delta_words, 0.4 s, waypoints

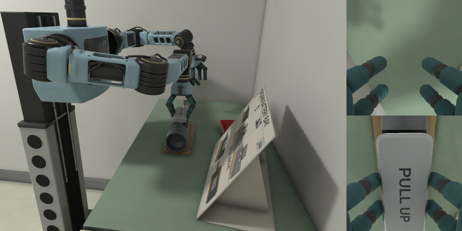R 36 373 970, 0 100 -1, 99 0 -13, 45, tips 19 -30 130, 19 31 131, -19 31 131, -19 -30 131. L 133 302 1241, 38 92 11, -65 35 -68, 37, tips 18 27 131, 19 -27 131, -19 -27 131, -19 27 131. Base. Camera 1269, 0 37 93, 100 -1 0

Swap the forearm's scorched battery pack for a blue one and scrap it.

R left 1 down 11 tipaway 0 close 15t500526491i500461483m500460483r500539483 L right 0 open 1t500500500i500500500m500499500r500501500 B500500500
